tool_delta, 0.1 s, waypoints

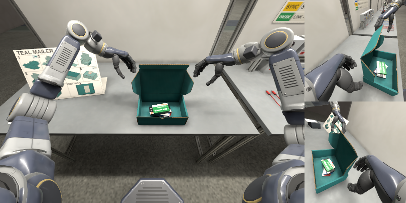R 227 314 412, -28 96 -7, -65 -14 75, 51, tips 15 14 124, 21 80 125, 4 80 125, -13 81 121, -27 82 109. L -118 320 465, 33 90 -30, -71 3 -70, 51, tips 15 -14 124, 21 -80 125, 4 -80 125, -12 -81 122, -27 -83 109. Base. Head 0 49. Camera 1400, 0 75 66, 100 0 0

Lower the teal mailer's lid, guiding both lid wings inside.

R479534504509517502499t500499500i500500500m500500501r500500500l499500500 L499501499501499499501t499500500i500500500m500501500r500500500l500500500 B500500500 E500500
